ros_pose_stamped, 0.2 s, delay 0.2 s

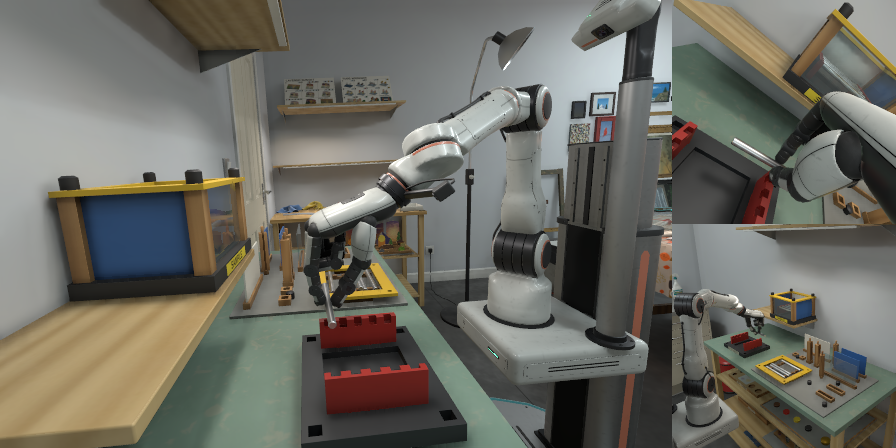R 580 284 125, 21 -1 -98, 98 1 21, 0, tips 22 54 176, 23 81 178, 9 65 89, -14 61 80, -31 59 72. Base. Camera 599 813 342, -7 -98 -18, -100 8 -5
pose: {position: {x: 0.5798, y: 0.2843, z: 0.1255}, orientation: {x: 0.700, y: 0.706, z: 0.071, w: 0.076}}
gripper: {position: 0.0000}
thumb: {thumb_x: 0.0216, thumb_y: 0.0538, thumb_z: 0.1760}
index: {index_x: 0.0228, index_y: 0.0808, index_z: 0.1779}
middle: {middle_x: 0.0094, middle_y: 0.0646, middle_z: 0.0892}
ring: {ring_x: -0.0139, ring_y: 0.0606, ring_z: 0.0797}
little: {little_x: -0.0310, little_y: 0.0594, little_z: 0.0722}
base: {forward: 0.0000, left: 0.0000, turn_left: 0.000}

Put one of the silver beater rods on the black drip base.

pose: {position: {x: 0.5805, y: 0.3416, z: 0.1091}, orientation: {x: 0.697, y: 0.708, z: 0.079, w: 0.078}}
thumb: {thumb_x: 0.0225, thumb_y: 0.0619, thumb_z: 0.1735}
index: {index_x: 0.0245, index_y: 0.0732, index_z: 0.1750}
middle: {middle_x: 0.0093, middle_y: 0.0645, middle_z: 0.0890}
ring: {ring_x: -0.0141, ring_y: 0.0605, ring_z: 0.0797}
little: {little_x: -0.0303, little_y: 0.0589, little_z: 0.0726}
